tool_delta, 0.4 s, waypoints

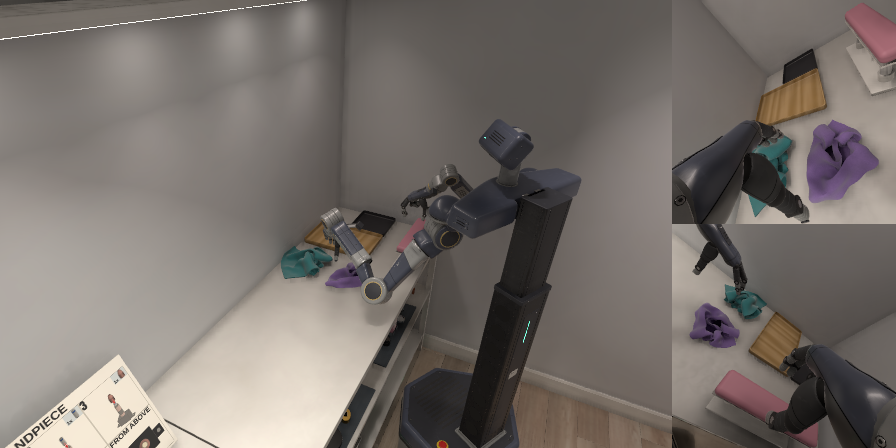R 351 930 1658, -1 100 0, -89 -1 46, 61, tips 15 9 125, 24 85 125, 6 85 125, -10 40 66, -21 39 60. L 27 1021 1521, 1 100 0, -4 0 -100, 96, tips 15 12 123, 21 -106 124, 4 -106 125, -13 -107 122, -28 -104 102. Base. Camera 1179, 1 51 86, 100 -2 0

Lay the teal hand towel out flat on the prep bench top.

R433480424500500506500t500500500i500500500r500500500l500500500 L338494488500499460500 B500500500
